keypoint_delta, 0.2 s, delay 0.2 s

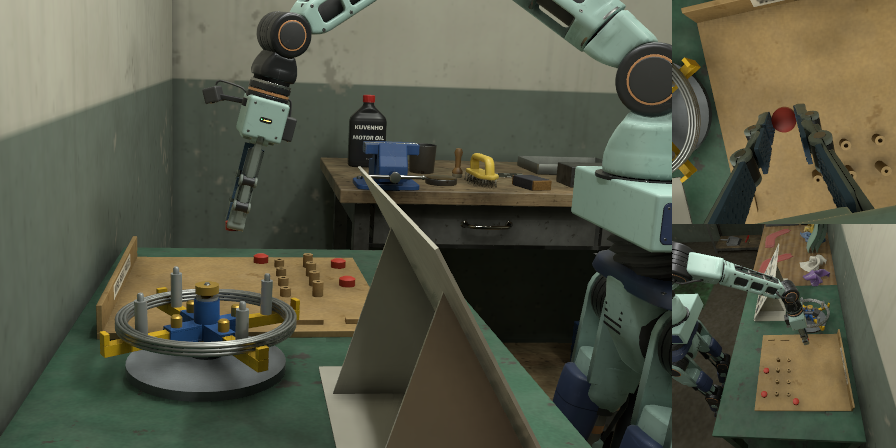R -144 246 1209, -23 97 -5, -21 0 98, 27. Base. Camera 1249, 1 21 98, 100 -4 0

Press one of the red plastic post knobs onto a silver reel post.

R484488435500500509502500485 B500500500
